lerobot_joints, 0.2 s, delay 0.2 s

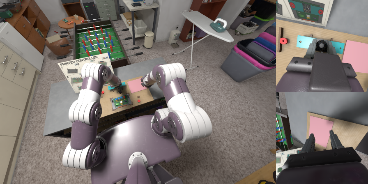R joints 8 -18 87 81 -61 0 -57, 446 -242 136, 49 -7 -87, -83 -35 -44, 50. L joints -26 59 2 95 75 -13 -52, 563 4 72, 50 1 -87, 1 -100 -1, 39. Torso joints 829. Base. Camera 6 -24 809, 48 -17 -86, -33 -94 0
{"right_j1.pos": 7.8, "right_j2.pos": -17.7, "right_j3.pos": 86.6, "right_j4.pos": 81.3, "right_j5.pos": -61.0, "right_j6.pos": 0.1, "right_j7.pos": -56.6, "right_grip.pos": 54, "left_j1.pos": -25.5, "left_j2.pos": 59.0, "left_j3.pos": 2.0, "left_j4.pos": 95.2, "left_j5.pos": 75.0, "left_j6.pos": -13.3, "left_j7.pos": -52.0, "left_grip.pos": 41, "t1.pos": 828.9, "forward.pos": 0.0, "left.pos": 0.0, "turn_left.pos": 0.0}

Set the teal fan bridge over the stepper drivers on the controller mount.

{"right_j1.pos": 7.8, "right_j2.pos": -18.0, "right_j3.pos": 86.7, "right_j4.pos": 81.4, "right_j5.pos": -61.0, "right_j6.pos": 0.1, "right_j7.pos": -56.6, "right_grip.pos": 54, "left_j1.pos": -27.1, "left_j2.pos": 50.9, "left_j3.pos": 5.7, "left_j4.pos": 101.4, "left_j5.pos": 69.7, "left_j6.pos": -14.5, "left_j7.pos": -45.1, "left_grip.pos": 31, "t1.pos": 828.9, "forward.pos": 0.1, "left.pos": -0.1, "turn_left.pos": 0.0}
